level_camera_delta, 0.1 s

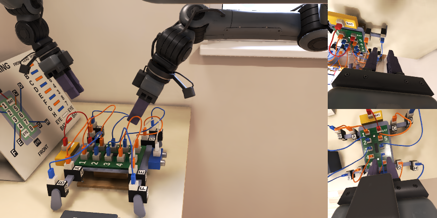R -74 332 752, -47 88 6, 11 0 99, 25. L -263 317 898, 51 86 -5, 11 0 99, 28. Base. Camera 504, 0 38 92, 100 0 0

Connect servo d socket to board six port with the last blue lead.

R510481499500500500504 L501485500500500500505
